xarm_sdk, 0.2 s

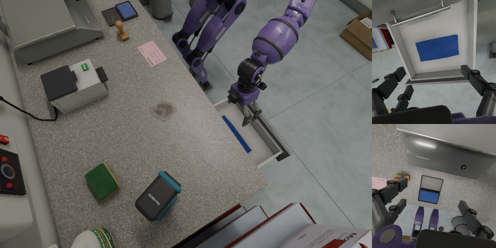R 563 30 1081, 0 0 -100, 0 -100 0, 128. L 229 698 754, 1 17 -98, 0 -98 -17, 128. Camera 649 935 1550, -20 -35 -91, -87 49 0
right.set_servo_cartesian([562.6, 30.4, 1080.7, -180.0, 0.0, 0.0])
right.set_gripper_position(849)
left.set_servo_cartesian([229.2, 698.4, 754.3, -169.9, -0.4, 0.0])
left.set_gripper_position(848)

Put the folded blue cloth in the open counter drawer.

right.set_servo_cartesian([562.5, 30.1, 1080.8, -180.0, 0.0, 0.0])
left.set_servo_cartesian([228.8, 714.5, 770.3, -169.7, 0.1, 0.0])
